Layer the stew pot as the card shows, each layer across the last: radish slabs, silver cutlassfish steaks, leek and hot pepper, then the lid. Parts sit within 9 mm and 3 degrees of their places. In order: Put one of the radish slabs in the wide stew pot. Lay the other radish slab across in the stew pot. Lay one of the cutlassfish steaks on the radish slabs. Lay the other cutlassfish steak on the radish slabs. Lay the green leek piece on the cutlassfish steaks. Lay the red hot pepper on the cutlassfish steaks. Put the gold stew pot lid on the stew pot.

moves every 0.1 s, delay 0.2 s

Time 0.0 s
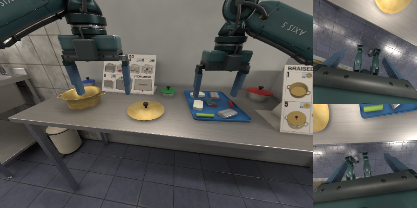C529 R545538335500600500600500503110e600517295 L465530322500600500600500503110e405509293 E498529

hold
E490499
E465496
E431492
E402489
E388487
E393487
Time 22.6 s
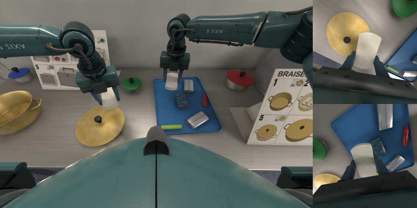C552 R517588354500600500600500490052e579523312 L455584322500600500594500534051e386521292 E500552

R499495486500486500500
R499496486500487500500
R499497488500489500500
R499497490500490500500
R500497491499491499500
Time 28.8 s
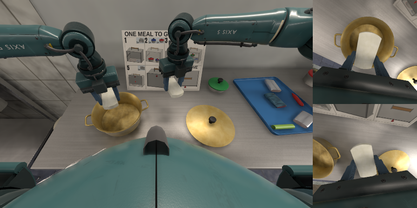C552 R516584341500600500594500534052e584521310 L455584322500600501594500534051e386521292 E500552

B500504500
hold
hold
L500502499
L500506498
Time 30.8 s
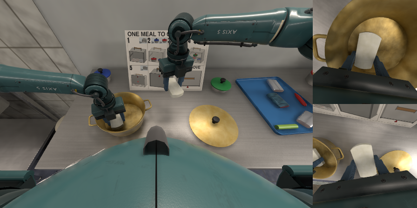C552 R516584341500600500594500534052e584521310 L454615316500600500594500535051e387534295 E500552

hold
hold
L501499501
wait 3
L500501500
L499502500
L499502499
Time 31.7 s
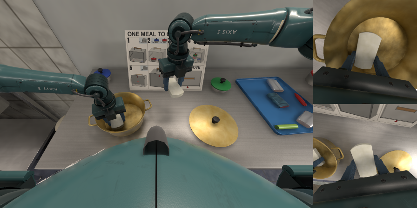C552 R516584341500600500594500534052e584521310 L454615317500600500594500535051e387534295 E500552

L500502500499501500500
L500502500
L501502500
hold
L500501500
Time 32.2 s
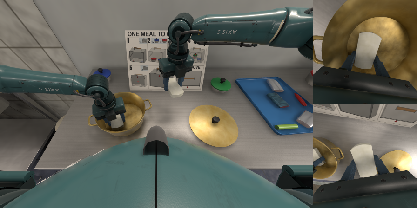C552 R516584341500600500594500534052e584521310 L454616317500600499594501535051e387535296 E500552

L500502500
L500502500
L500501500
L500501500
L500501500
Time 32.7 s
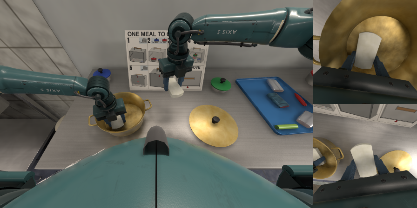C552 R516584341500600500594500534052e584521310 L454617317500600499594501534051e387535296 E500552

L500500500
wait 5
L500500500500500500514
L500500500500500500510
hold
hold
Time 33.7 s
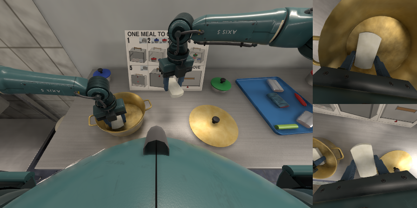C552 R516584341500600500594500534052e584521310 L454617317500600500594500534061e387535296 E500552

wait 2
L500497500
L500494500
L499489500
L499484499
L500479499
L501475500
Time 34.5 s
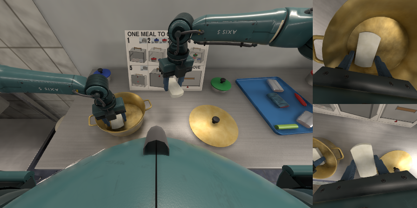C552 R516584341500600500594500534052e584521310 L454613317500600500594500535061e386533295 E500552

L501470501
L500467500500500500540
R497500499 L496466499500499500540
R494500498 L491465498500499500540
R488501496 L483469495500499500539e486487480
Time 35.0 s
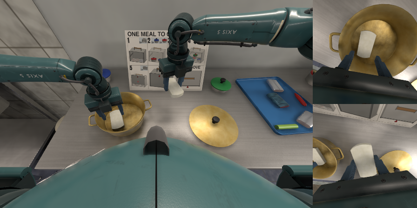C552 R516584341500600500594500534052e584521310 L454598317500600500594500535066e384527291 E500552

R483501494 L475475492500497500500
R477501493 L469483491500496500500
R472502492 L465489491499495500500
R468502491 L465491492499494500500
R466502491 L467492492500494501500
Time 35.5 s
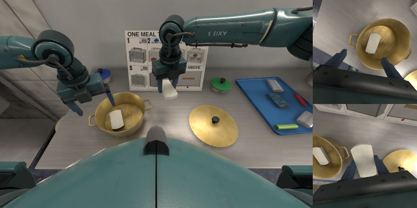C552 R507585338500600500594500534052e575522313 L441584313500600500592500539110e373525276 E500552

R465502490500499501500 L470494492500494501500
R464502490 L474495493500494500500
R464501490 L478495495500495500500
R464501489 L483495496500495500500
R467501490 L489497497
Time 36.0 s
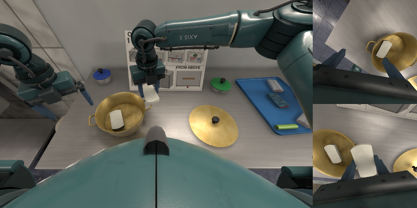C552 R486586332500600499594500535052e558523316 L424580309500600500586500550110e367530260 E500552

R470501491 L493499498500498501500
R475501493
R481500494e481498497
R487500496
R492500497 L500499500
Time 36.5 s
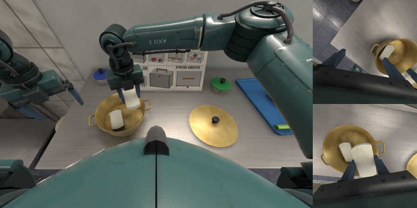C552 R471587328500600499594500535052e544523315 L420579308500600500584500554110e366531257 E500552

hold
hold
hold
R500503501
R500508501
R500514500
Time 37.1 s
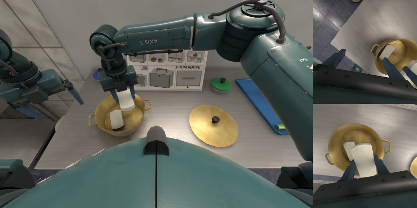C552 R468587327500600500594500535052e542523315 L420579308500600500584500553110e366531257 E500552

R500519500
R499523500500499500500
R499527500
R500528501
R501528502501500500500
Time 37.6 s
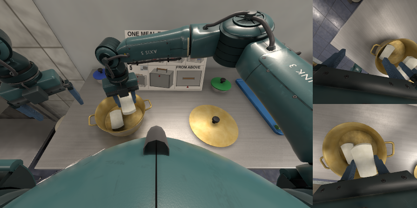C552 R468599327500600499593500536052e541529315 L420579308500600500584500554110e366531257 E500552

R501525501
R501521500
R500516500
R499510501
R500504500
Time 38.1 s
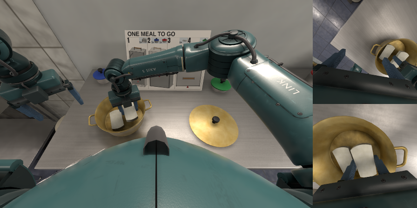C552 R468612328500600500593500536052e540536316 L420579308500600500584500553110e366531257 E500552

R500501500
hold
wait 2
R500501500
R500504499
R501505499
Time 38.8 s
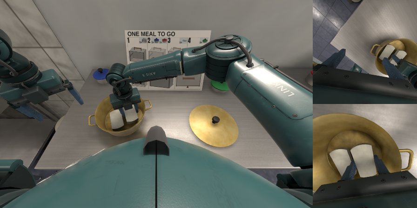C552 R468613328500600500593500536052e539537316 L420579308500600500584500553110e366531257 E500552

R501505499
R500504499
R500503499
R500502500
hold
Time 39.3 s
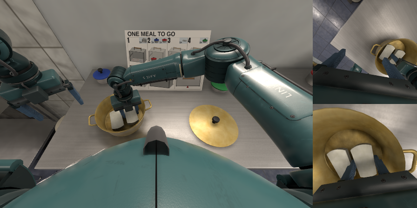C552 R468616327500600500593500536052e539539316 L420579308500600500584500553110e366531257 E500552

R500501501
R500502500
R500502500
R500501500
R500501500
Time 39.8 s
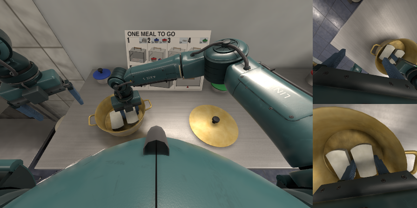C552 R468617328500600500593500536052e539539316 L420579308500600500584500553110e366531257 E500552

R500502500
R501502500
hold
R500500500
hold
hold
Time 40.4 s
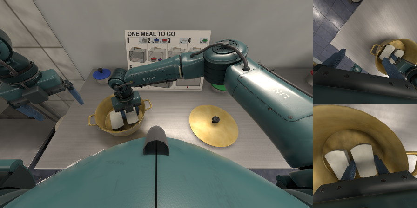C552 R469617328500600500593500536052e539540316 L420579308500600500584500553110e366531257 E500552

hold
hold
hold
R500500500500500500515
R500500500500500500505
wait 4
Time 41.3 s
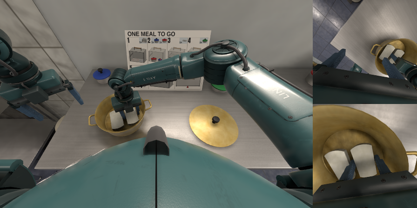C552 R469617328500600500593500536057e539540316 L420579308500600500584500553110e366531257 E500552

R500499500
R500498500
R500497500
R500495500
R499493500
R499491500
R500489500
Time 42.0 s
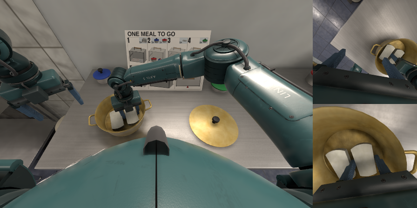C552 R468615328500600500593500536057e539538316 L420579308500600500584500553110e366531257 E500552

R501488501
R500486501
R500485500
R500483499
R500481500
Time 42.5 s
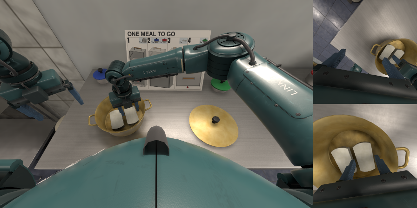C552 R468608328500600500593500536057e540535316 L420579308500600500584500553110e366531257 E500552

R500480500500501500500
R501479500499502500540
R502477500500503500540
R502476500500504500540
R504474501500505500537
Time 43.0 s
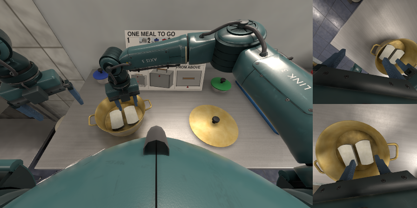C552 R469598328500600500594500534065e542528316 L420579308500600500584500553110e366531257 E500552

R508474504500507500500
R513475505500508500500
R517478506500508500500
R522482507499509500500
R526486509499511500500
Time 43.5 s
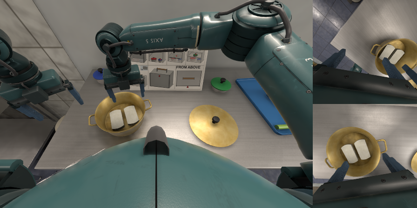C552 R473584329500600500597500522106e548521315 L420579308500600500584500553110e366531257 E500552

R529491510500512500500
R530493511500512499500
R531494511500513499500
R530494510500514500500e526493496
R530494510500515500500e525493495
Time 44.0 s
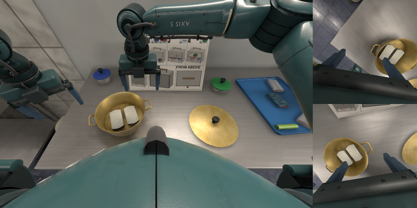C552 R488577334500600500600500501106e562518315 L420579308500600500584500553110e366531257 E500552

R530494510500516500500e525494494
R530494510499516500500 L502500500
R531493511499516500500 L504500501
R532492512500517499500 L507500501
R532492511500518499500 L510500502
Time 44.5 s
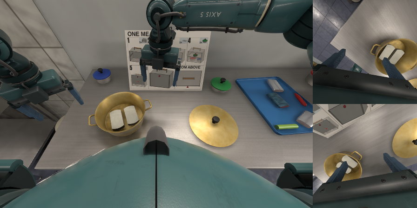C552 R507574341499600499595501468106e576515311 L421579308500600500584500554110e366531257 E500552

R532493511500518500500 L514500502
R532494511500518500500 L518500503
R531493512500518500500 L522500504
R530492512500518500500 L525501505
R531493511500518499500 L528501504
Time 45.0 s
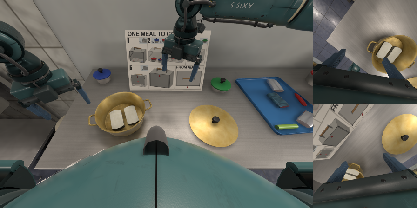C552 R525569347499600500578500438106e588514306 L430579309499600500584500554110e369528266 E500552

R531495510500518499500e515496490 L530500504
R529495510500517500500e514496490 L532499504
R528495509500517500500 L533499504e521487530
R527495509500517500500 L534500505e523488530
R526494509500517500500 L535501505e525490530
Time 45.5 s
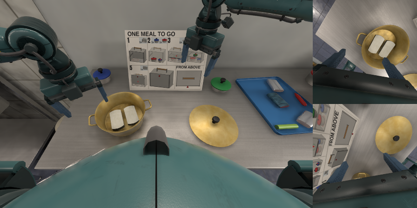C552 R540566352499600500556500417106e596513301 L445579311499600500584500554110e378522282 E500552

R524494508500516499500 L537501505e528491530
R523494508500515499500 L538500506e530492529
R522494508500515500500 L537501506e531494526
R520495507500514500500 L536501506e530494523
R519496506500513500500 L535500506
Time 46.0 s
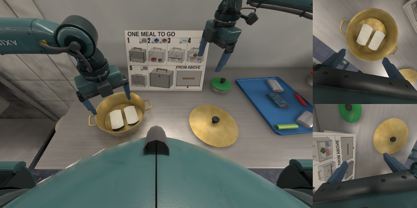C552 R553563356500600500527500404106e601512298 L465579314499600500584500554110e394517298 E500552

R517496507500513500500 L534500506
R516497506500512500500 L532500505
R515497505500510500500 L530499505
R514497504500509499500 L527499504
R512497504500509499500 L524499504
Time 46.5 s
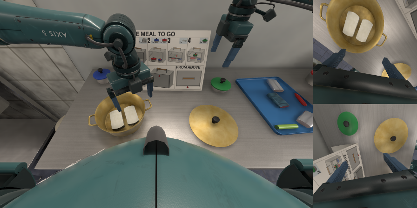C552 R564561360499600499501499400106e603512296 L485579318499600500584500554110e411516308 E500552

R510497504500507500500 L521500503
R509498503501506500500 L519500502
R507499502501505500500 L516500502
R505499502500504500500 L513500502
R504499502 L509500501
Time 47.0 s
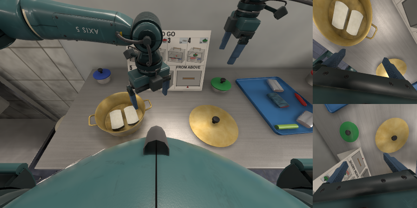C552 R570560362500600500487500401106e604512295 L497579319499600500584500554110e422516312 E500552

R502500501500501500500 L505500501
R501500500500501500500 L502500500
hold
hold
hold
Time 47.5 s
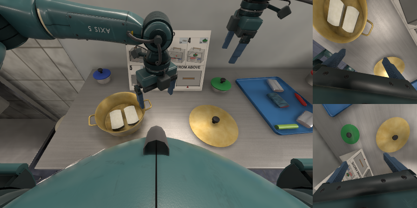C552 R571559362499600500485500401106e604512295 L499579320500600500584500554110e425516313 E500552

B500499500
B500497500
B500494500
B500491500
B500489500
B500487500
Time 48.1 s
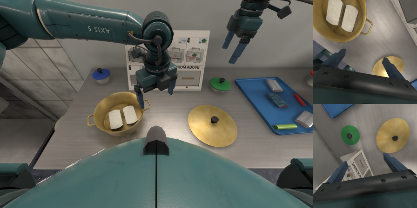C552 R571559362500600500485500401106e604512295 L499579320500600500584500553110e425516313 E500552

B500485500
B500483500
B500480500
B500478501
B500476501
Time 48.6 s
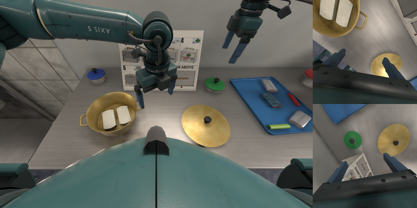C552 R571559362500600500485500401106e604512295 L499579320500600500584500553110e425516313 E500552

B500475500
B500473500
B500471500
B500469500
B499468500
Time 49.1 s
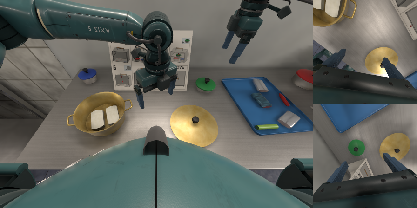C552 R571559362499600500485500401106e602512295 L499579320500600500584500553110e423516313 E500552

B499467501
B500465501
B500464500
R500501500 B500463500
B500463500
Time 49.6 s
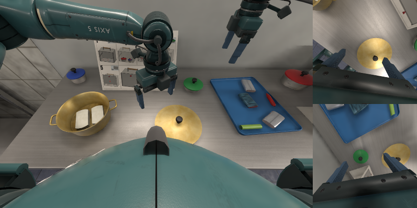C552 R571559362499600500485500401106e604512295 L499579320500600500584500553110e425516313 E500552

B500462501
B500461501
B500461500
B500461500
B500461500
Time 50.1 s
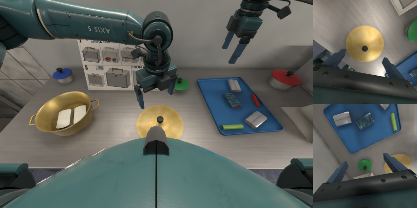C552 R571560362499600500485500401106e602512295 L499579320500600500584500553110e423516313 E500552

B500460501
B500461501
B500461500
B499462500
B499462500
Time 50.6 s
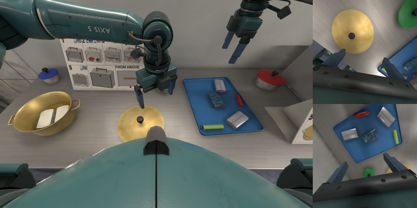C552 R571560362499600500485500401106e604512295 L499579320500600500584500553110e425516313 E500552

B500463501
B500464501
B500465500
B500466500
B500468500
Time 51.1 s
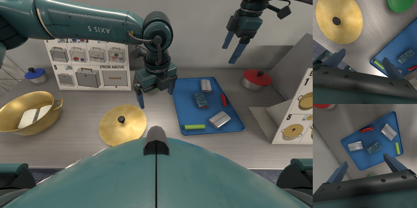C552 R571559362499600500485500401106e602512295 L499579320500600500584500553110e423516313 E500552

B500470500
B500471500
B500472501
B500474501
B500476500
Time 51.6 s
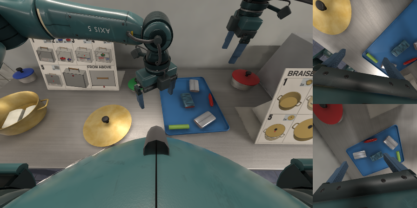C552 R571560362499600500485500401106e602512295 L499579320500600500584500553110e423516313 E500552

B500478500
B500480500
B500482500
B500484500
B500487500
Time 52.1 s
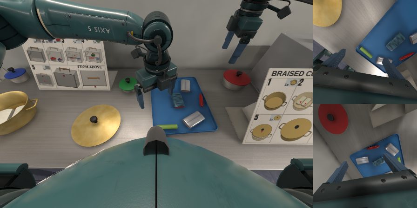C552 R571560362499600500485500401106e604512295 L499579320500600500584500554110e425516313 E500552

B500489500
B500492500
B500494500
B500496500
hold
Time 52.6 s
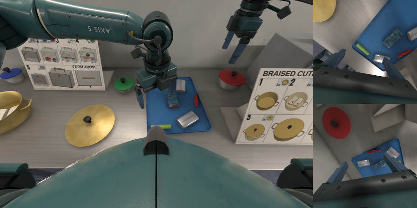C552 R571560362499600500485500401106e604512295 L499579320500600500584500554110e425516313 E500552

hold
hold
hold
hold
L503501500
L507503500
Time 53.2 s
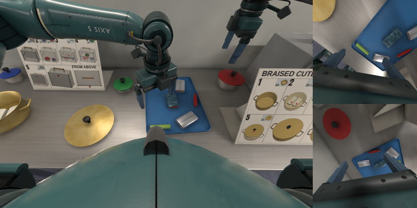C552 R571560362499600500485500401106e604512295 L499579320500600500584500553110e425516313 E500552

L512505500
L517508500
L523510499
L527512500
L531514500
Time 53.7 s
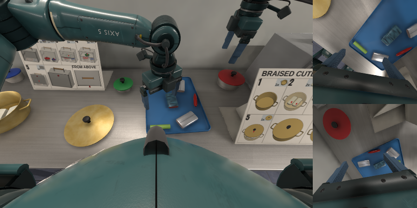C552 R571559362500600500485500401106e604512295 L507582319500600500585500553110e433518315 E500552

L533515499
L534515500500501500500
L535517501
L533519502
L530522502
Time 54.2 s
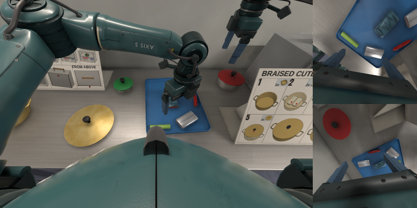C552 R571559362500600500485500401106e604512295 L525591320499600500585501553110e452524316 E500552

L522525502
L513526502
L505524502501501499500
L501521501
L500514500
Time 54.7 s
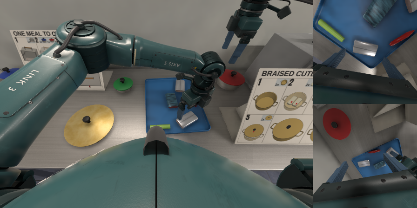C552 R571560362499600500485500401106e604512295 L536603320499600500585501553110e463532315 E500552

L499508500
hold
L500501500
hold
L500500500
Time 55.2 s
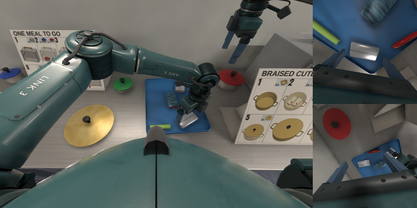C552 R571560362499600500485500401106e604512295 L536609321500600501585500552110e463535315 E500552

hold
L500502500
L500505499
L500510499
L499513499
L499514499499500500500
L499514499
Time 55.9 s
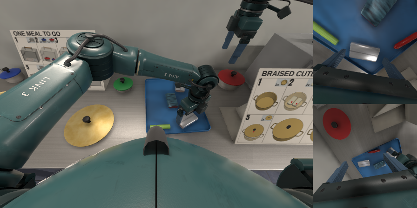C552 R571560362499600500485500401106e604512295 L536612320500600501585500552110e463537315 E500552

L499511499
L499507500
L499504500
L500501500
hold
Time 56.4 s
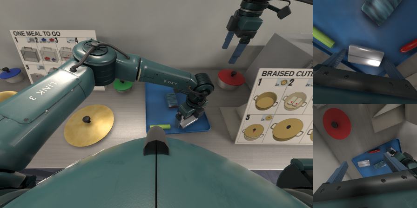C552 R571559362499600500485500401106e604512295 L535617320500600500585500552110e463540314 E500552

hold
L500500500500500500496
hold
L500500500500500500496
hold
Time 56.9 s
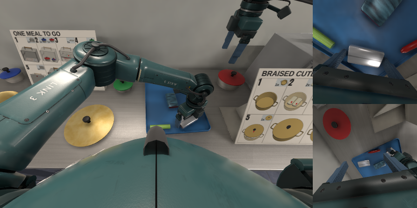C552 R571560362499600500485500401106e604512295 L535617320500600500585500552103e463540314 E500552

L500500500500500500496
hold
L500500500500500500496
hold
L500500500500500500496
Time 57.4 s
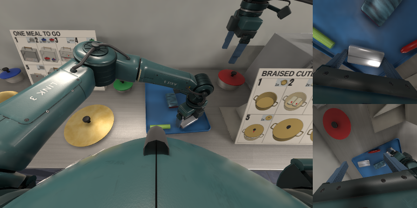C552 R571560362499600500485500401106e604512295 L535617320500600500585500552095e463540314 E500552

hold
L500500500500500500496
hold
hold
L500500500500500500496
hold
